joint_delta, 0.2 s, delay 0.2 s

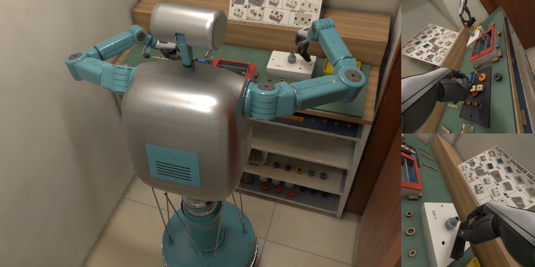R joints 82 55 -65 89 78 -56 -3, 625 -288 951, 11 1 -99, 84 53 10, 15, tips 21 41 124, 21 97 125, 6 44 116. L joints 60 70 -55 110 85 -48 -20, 515 284 894, 15 -1 -99, -63 77 -10, 0, tips 32 -78 94, 29 -109 122, 5 -40 64. Torso joints 249. Base. Camera -765 -413 1984, 60 29 -74, 32 -94 -10

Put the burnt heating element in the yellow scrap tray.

R496494503344600519317485t488513494m499495497 L507488496379621493347500t500500500i500500500m500500500 T501
